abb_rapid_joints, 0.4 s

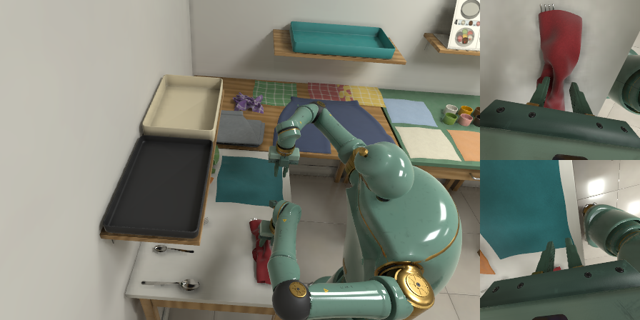R joints 115 68 -77 131 -121 129 109, 415 -278 119, 0 0 -100, -100 0 0, 22. L joints 119 17 -99 116 112 -88 37, 456 -8 34, 16 -13 -98, -99 -2 -16, 40. Torso joints 155. Base. Camera 578 648 1028, 0 -74 -68, -100 -5 5
T_ROB_R: MoveAbsJ [115.1,67.9,-76.5,131.3,-121.3,129.4,108.9], vmax, fine, tool0;
T_ROB_R: g_MoveTo 21.9;
T_ROB_L: MoveAbsJ [119.1,16.8,-99.2,116.4,112.2,-88.3,36.9], vmax, fine, tool0;
T_ROB_L: g_MoveTo 39.8;
Set_torso [155.3];
Set_base [0.0,0.0,0.0];

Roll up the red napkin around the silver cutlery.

T_ROB_L: MoveAbsJ [122.7,17.3,-97.9,112.3,123.9,-92.1,32.1], vmax, fine, tool0;
Set_base [-0.2,0.0,0.0];
